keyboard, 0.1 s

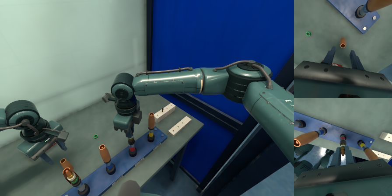R -64 419 303, 0 100 0, 29 0 96, 14. L -328 465 241, 0 100 0, -40 0 -92, 46. Base. Camera 597, 0 64 77, 100 0 0

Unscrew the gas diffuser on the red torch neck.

R> z15
